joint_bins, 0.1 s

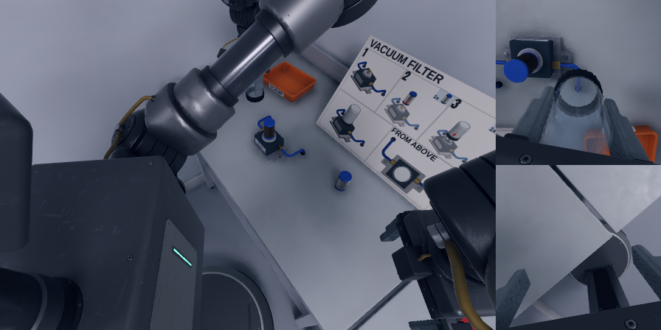R joints 129 -6 -104 90 -72 39 -173, 455 43 1109, 0 0 -100, 0 -100 0, 110. L joints 122 14 85 123 70 24 148, 262 586 1036, 0 0 -100, -34 94 0, 51. Torso joints 701. Base. Camera 248 -18 1524, -3 56 -83, 100 -4 -6

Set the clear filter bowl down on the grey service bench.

128 128 128 128 128 128 128 255 129 136 128 121 128 128 127 103 128 128 128 128
